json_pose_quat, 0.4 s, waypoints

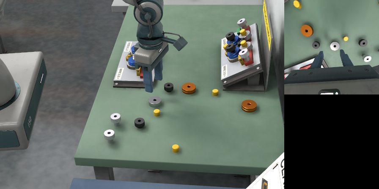R 503 37 67, 0 1 -100, -46 -89 -1, 50. Base. Camera 502 -984 790, -3 80 -60, 100 -2 -7
{"arm": {"position": [0.503, 0.037, 0.067], "rotation": [0.005, -0.971, 0.238, -0.001], "gripper": 0.050}, "base": [0.000, 0.000, 0.000]}

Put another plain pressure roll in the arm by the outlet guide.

{"arm": {"position": [0.503, 0.023, 0.059], "rotation": [0.004, -0.969, 0.247, 0.000]}, "base": [0.000, 0.000, 0.001]}
